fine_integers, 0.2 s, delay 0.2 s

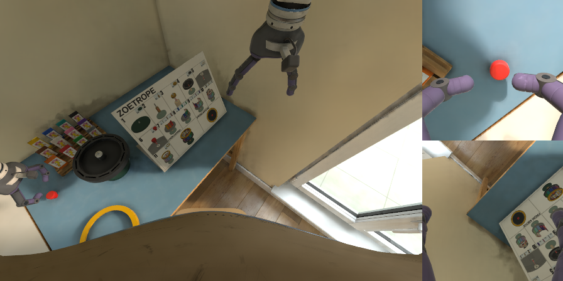R 392 -118 1103, 0 0 -100, 0 100 0, 126, tips 0 -74 146, 0 74 147. L 234 580 807, -1 -3 -100, -100 -10 1, 36, tips 0 27 130, 0 -26 131. Base. Camera 86 3 1389, 50 0 -86, 0 -100 0
39170,-11792,110348,-1,-31403,40,12610,0,-7440,14611,0,7365,14673,23434,57958,80682,23089,-20959,183,3629,0,2690,13025,0,-2599,13055,0,0,0

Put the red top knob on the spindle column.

39169,-11795,110340,-2,-31394,49,12610,0,-7436,14613,0,7360,14675,22145,60045,79006,24016,-20241,-58,3596,0,2722,13024,0,-2607,13048,-7,5,0
